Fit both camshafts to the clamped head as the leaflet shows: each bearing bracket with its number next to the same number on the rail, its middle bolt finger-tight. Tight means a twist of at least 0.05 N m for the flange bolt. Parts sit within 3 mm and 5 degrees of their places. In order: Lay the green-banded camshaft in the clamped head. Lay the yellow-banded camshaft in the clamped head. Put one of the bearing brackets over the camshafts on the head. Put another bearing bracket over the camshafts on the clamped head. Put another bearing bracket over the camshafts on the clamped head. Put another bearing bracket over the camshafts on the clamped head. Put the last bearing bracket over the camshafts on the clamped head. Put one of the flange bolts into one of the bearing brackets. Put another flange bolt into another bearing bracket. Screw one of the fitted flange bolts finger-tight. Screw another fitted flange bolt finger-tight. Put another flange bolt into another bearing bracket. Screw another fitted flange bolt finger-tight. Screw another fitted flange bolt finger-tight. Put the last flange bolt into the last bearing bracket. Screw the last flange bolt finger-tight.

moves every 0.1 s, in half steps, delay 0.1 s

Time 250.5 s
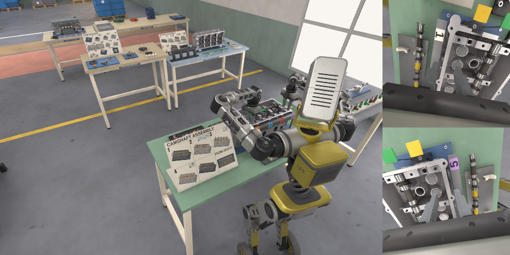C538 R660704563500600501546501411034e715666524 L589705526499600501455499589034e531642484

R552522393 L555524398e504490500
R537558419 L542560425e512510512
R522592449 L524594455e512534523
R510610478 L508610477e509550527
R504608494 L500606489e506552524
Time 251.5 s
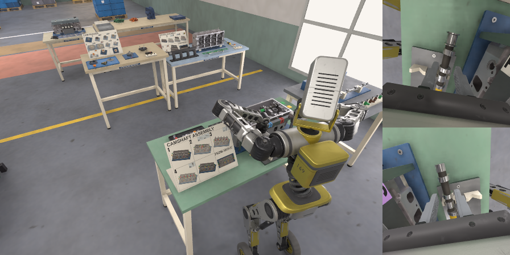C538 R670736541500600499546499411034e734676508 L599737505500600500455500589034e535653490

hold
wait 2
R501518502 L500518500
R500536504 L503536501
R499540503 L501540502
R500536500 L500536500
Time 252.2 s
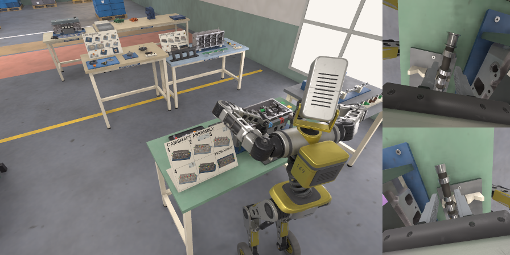C538 R670741542500600499546499411034e734678508 L600742505500600500455500589034e536657492

R501532497503500501500 L499532498
R501526497 L502526499
R502514499 L503514501501500497500
hold
L499500498500500500500
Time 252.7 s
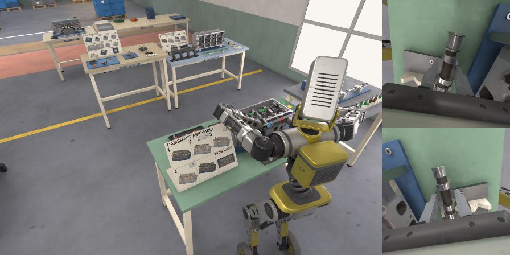C538 R671747541500600501545501411034e734680508 L600748506501600500455500589034e536660492

hold
R500500500500500500466 L500500500500500500466
hold
hold
hold
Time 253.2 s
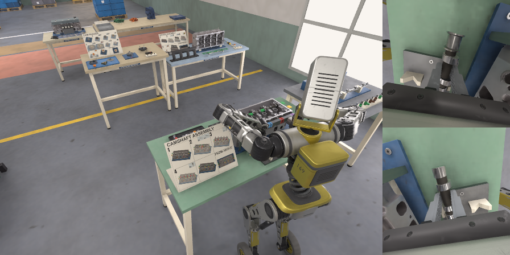C538 R671747542500600501546501411020e734680508 L600748505500600500455500589020e536660492

R499496498 L500496500
R502480499 L499478498
R503458501 L499456498
R503436503 L501436502
R502426506 L501420506e492450486
R501412508 L498404510e490442481
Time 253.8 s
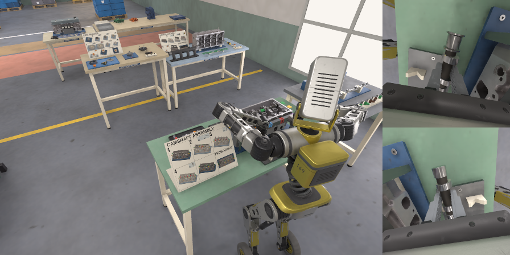C538 R671739541499600500545500411020e735677507 L600739505500600500455500589020e535653491

R502398510 L497394514e488444477
R498388510 L497392512e487448475
R491388515 L494392516e489450474
R479400533 L483402531e489460474
R466418552 L471418554e491474480
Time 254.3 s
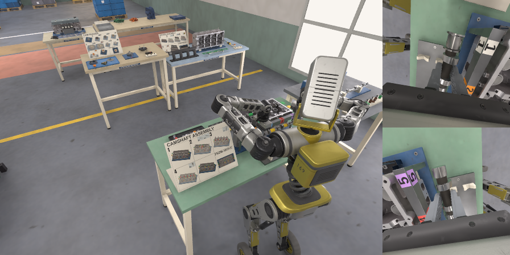C538 R670712545499600500545500411020e731669512 L599712509500600500455500589020e532640484

R456446575 L462446575e494494492
R451472588500500500500 L457472588e502506504
R449490594 L457490592e507514512
R452496590 L458496590e511516515
R460506574 L464506574e512518517
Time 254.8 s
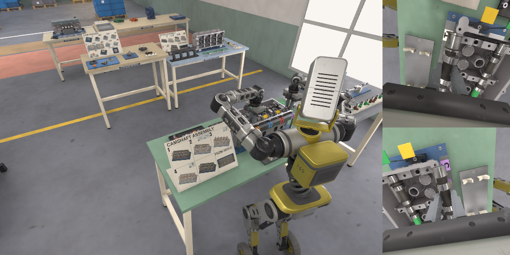C538 R658703567500600499546499411020e711666525 L587702531500600499455501589020e532642485

R471518554 L473518555e511518515
R483528531 L485528530e505518511
R495530513 L492530512e501518506
R499518503 L497518503e499510503
L498504501e500502500
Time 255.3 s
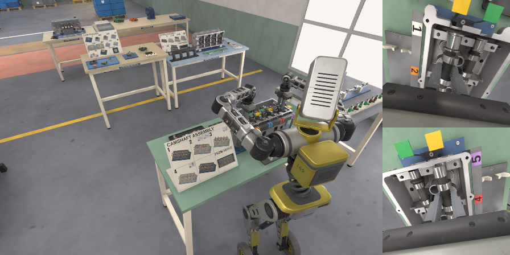C538 R653709577500600500546500411020e704667528 L582709541500600500455500589020e534646487

hold
hold
R502502499 L501500497
R501510497 L501508497
R501518497 L499516498
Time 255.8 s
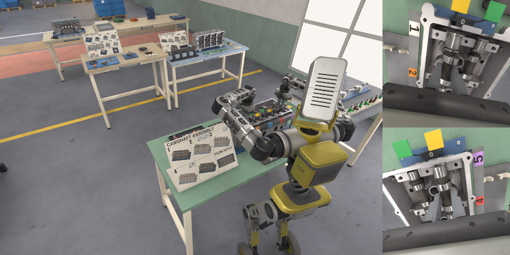C538 R653711577500600500546500411020e705669528 L582711541500600500455500589020e534647488

R499518498 L499518498
R499518498 L499516498
R501516497 L500514500
R503514497 L500512500
R501510497 L499510498
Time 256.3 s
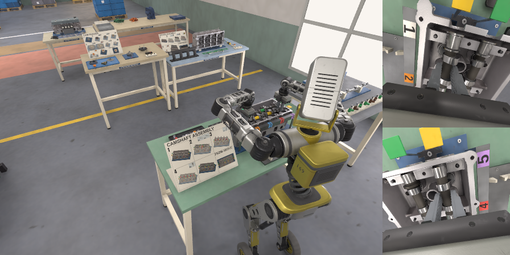C538 R653717577500600500545500411020e705671527 L582717541500600500455500589020e533650489

R499506498 L499508498
R499506498 L499506498
L499502498
hold
hold
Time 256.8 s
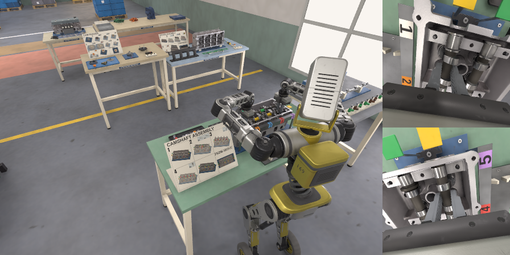C538 R653718577500600501545501411020e705672527 L582719541501600501455500589020e533650489

R500498500500500500500 L500496500500500500500
hold
hold
hold
R500496500 L500494500
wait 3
R500500500500500500515 L500500500500500500515
R500500500500500500514 L500500500500500500514
hold
hold
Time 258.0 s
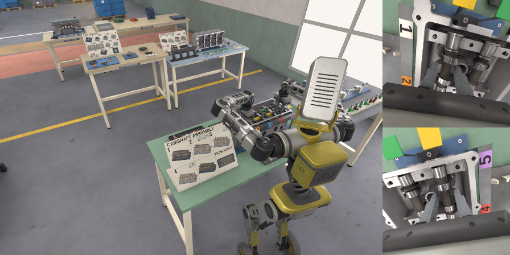C538 R653718577500600500545500411034e705672527 L582718541501600501455500589034e533650489

R499494498 L499494498
R497470497 L497470497
R495440493 L494442496499500503500
R496418476500506500500 L493418488
R497416451500512500500e521458493 L487408475500500500500e493476490
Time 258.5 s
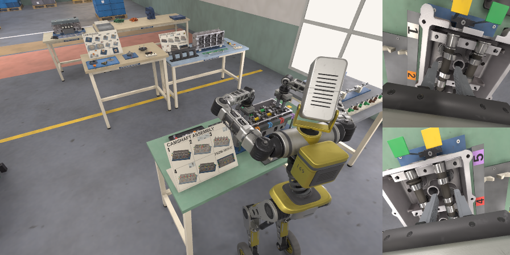C538 R652707574500600501544500410034e705667528 L581707540500600500455500589034e532645487

R496450419500520500500e539468484 L470418450e463460453
R494486394498528501500e548490480 L453438426
R490502380498532501500 L448450414
R489502378498530501500 L448458409498502501500
R492500384498528501500 L455464410
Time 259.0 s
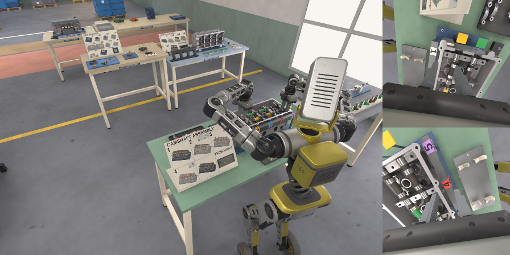C538 R650700547499600501521501402034e716663523 L570690521500600501455499590034e518638469

R495498396497526499500 L464470420
R497500421497522499500 L474478439
R496500450498514501500 L483486460
R499502477498506501500 L491494480
hold
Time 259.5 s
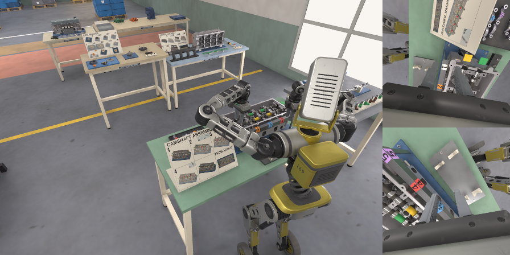C538 R649700529500600501505501400034e719663521 L563684506500600501456500590034e511638457

hold
R500500500
hold
B499500503
B498500509
B496500516
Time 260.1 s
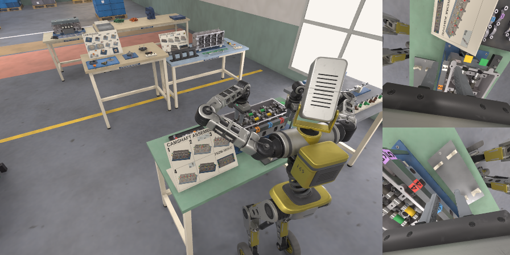C538 R649700529500600500506500400034e718663521 L563685506500600500455500589034e511638457

B495500522
R497500499 B493500527
B492500533
B491500539
R500500500 B489499544
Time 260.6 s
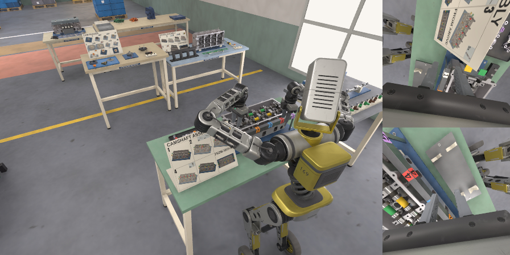C538 R639700527500600500516500401034e708663528 L557685495500600500446500584034e510638438

L497500499 B488499549
L499498498 B487499554
B486499559
B485499563
B484499567
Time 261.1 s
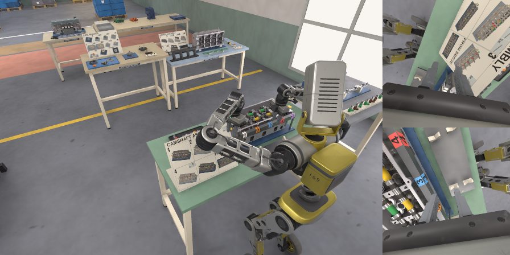C538 R622700520500600500535500407034e689663535 L548685472500600500430500572034e514638406

B483499571
B482499574
R499500498 B481499577
B481499579
B481499581
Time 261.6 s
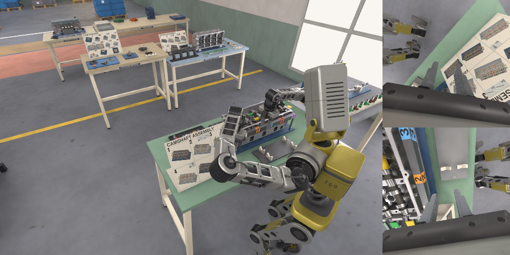C538 R604700507500600500557500418034e667663538 L543684443500600500415500552034e525638373

B480498583
B479498584
L502500499 B479498585
B480499585
R498500501 B480499585
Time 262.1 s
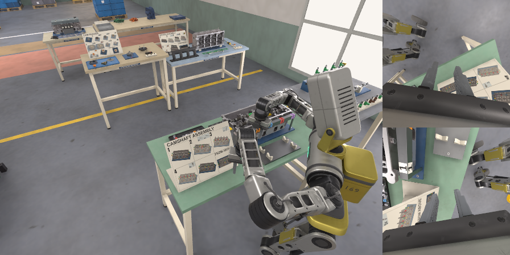C538 R584700482500600500582500443034e630663532 L550684401500600500402500520034e560638326

B480498584
B480498583
B480498582
B481499580
B481499578
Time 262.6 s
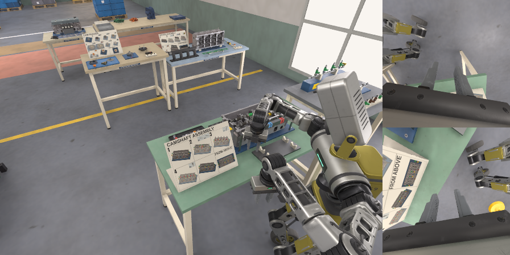C538 R575700455500600500596500471034e603663517 L567685367500600500401500489034e600638299

B482499575
B483499572
B484499568
B484499564
R501500502 B485499560
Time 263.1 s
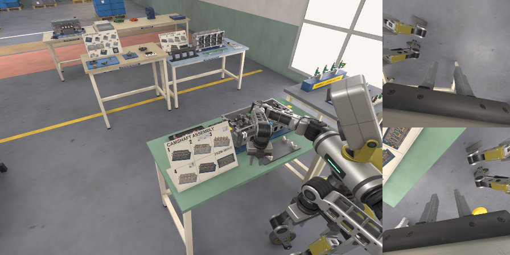C538 R574700430500600500600500498034e584663497 L590685344500600500408500462034e640638287

B487499556
B488499551
B489500546
B490500540
B492500534
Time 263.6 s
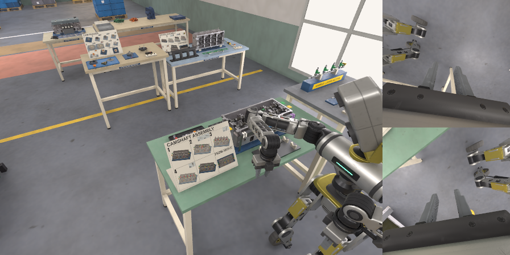C538 R577700413500600500598500518034e575663482 L611684331500600500417500445034e668638286

L498500501 B493500529
B494500523
R501500502 B496500517
L498500501 B497500511
B499500506
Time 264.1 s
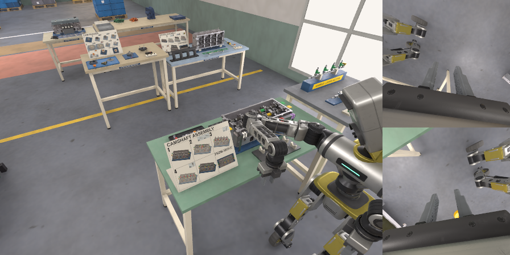C538 R580700406500600500596501527034e572663475 L621684327500600500422500437034e681638287

B502500501
B508500500
B514500500
B521500500
B528500500
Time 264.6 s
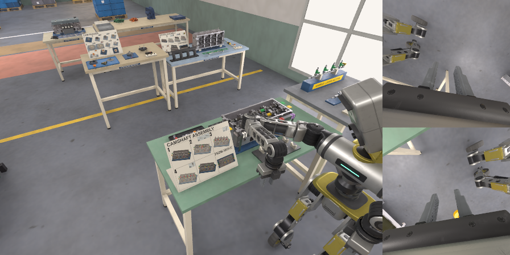C538 R577700403500600500596501527034e567663472 L618684325500600500423500437034e676638284

B534500500
B539500500
B544500500
B549500500
B554500500
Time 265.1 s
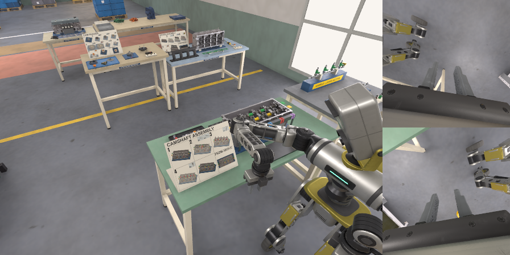C538 R559700394500600499596501527034e548663462 L599684315500600500422500437034e656638274

B558500500
B562500500
B565500500
B568500501
B570500501
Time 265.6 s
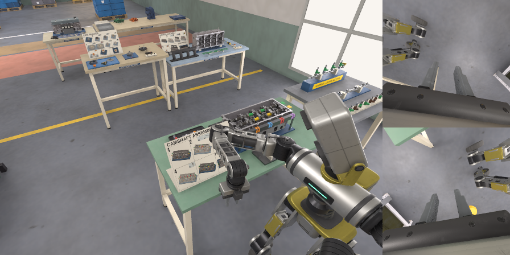C538 R529700378500600500596501527034e517663445 L570684299500600500423500437034e626638257

B572500500
B572500500
B573500500
B572500500
B572500500
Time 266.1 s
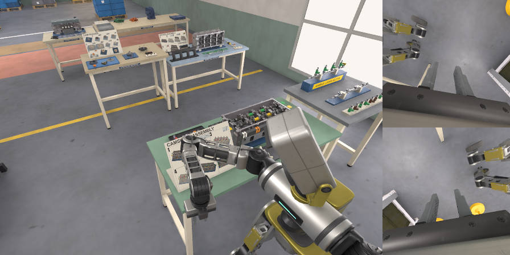C538 R494700359500600500596501528034e482663427 L535684280500600500423500437034e591638239

B570500500
B568500500
B566500500
B563500500
B559500500
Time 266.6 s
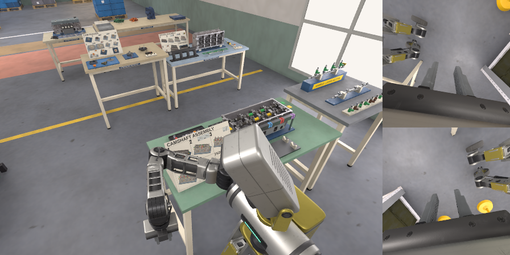C538 R461700341500600500596500528034e450663409 L502685263500600500423500437034e559638221

B554500500
B550500500
B545500500
B540500500
B534500500
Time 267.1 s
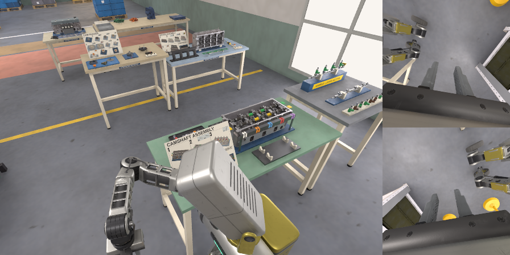C538 R439700329500600500596500528034e430663399 L480685251500600500423500437034e539638211

B528500500
B522500501
B516500501
B509500500
B504500499
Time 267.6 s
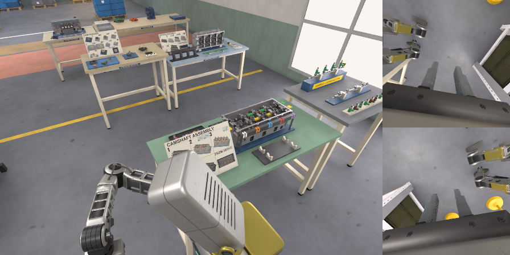C538 R426700322500600500596500528034e417663391 L467685243500600500423500437034e526638204

B503500495
B507500489
B512500483
B517500476
R498500501 L498500501500502500500 B521499469
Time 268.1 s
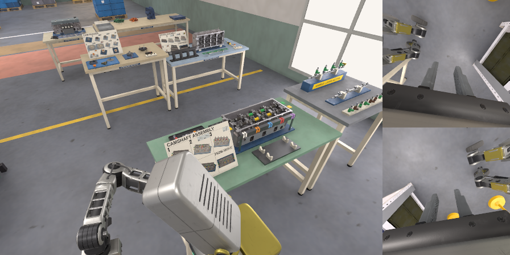C538 R422700324500600500597501524034e416663394 L460684244500600500420500440034e516638202

B525499463
B529499457
B532499451
B536498446
R499500503500502500500 B539498441
